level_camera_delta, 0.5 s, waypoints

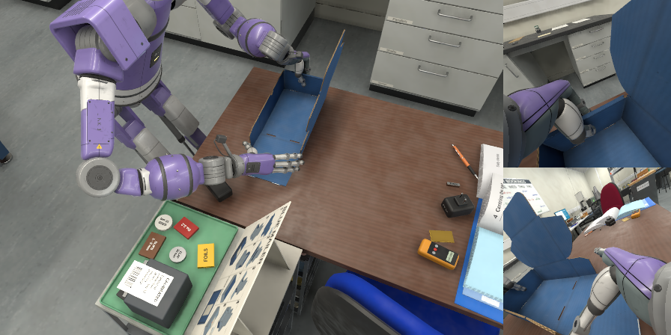R 14 971 790, 30 46 83, 94 1 -34, 96, tips 13 -31 114, 27 142 99, 4 150 106, -17 142 101. L 147 980 1101, 28 94 -20, -48 -4 -87, 4, tips 14 -26 122, 22 -45 124, 4 -44 124, -12 -44 120. Base. Camera 1771, -3 80 60, 100 4 0

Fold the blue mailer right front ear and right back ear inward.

R506510528506497497499t500500500i500502497m500500500r500500500 L500503500500500500496t501476492i497513494m501508495r500501499 B500500500
